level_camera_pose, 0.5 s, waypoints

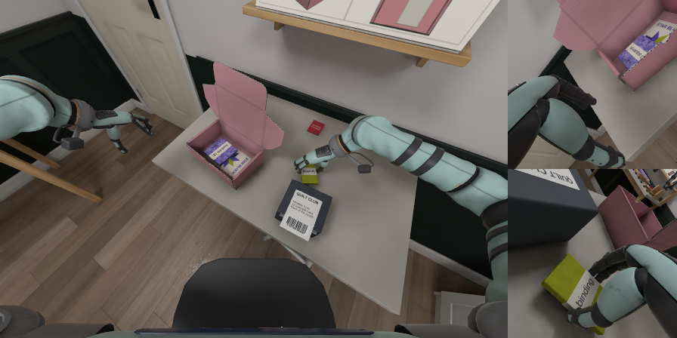R 183 487 282, 0 100 0, -100 0 4, 46, tips 12 10 105, 17 68 105, 3 69 105. L -326 366 311, 0 100 -1, -58 -1 -82, 70, tips 13 3 104, 17 -78 107, 3 -82 105. Base. Head 0 47. Camera 1276, 0 86 51, 100 0 0
R546622320500600500400500504046t500500500i500500500m500500500 L419592328500600499442499418070t500500500i500500500m500500500 B500500500 E500500

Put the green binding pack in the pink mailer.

R546614321500600500400500504031t501509499i500493499m500497500 L418592328500600499442499418070i501496498 E501500
